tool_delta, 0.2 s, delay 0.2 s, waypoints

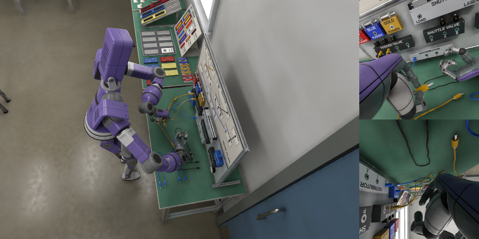R 160 1430 780, 37 -39 84, -43 73 53, 6, tips 18 32 106, 18 62 107, 6 44 74, -10 41 66. L 10 1381 806, 10 98 -17, -86 0 -51, 1, tips 18 -34 107, 19 -56 108, 6 -45 62, -10 -43 56. Base. Camera 1576, 7 85 52, 100 -8 0

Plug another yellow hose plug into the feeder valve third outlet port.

R500500500500499499501t500499500i501501500m500500501r500500500 L500501500499501501499t500495498i501506496m500500501r500500500 B500500500
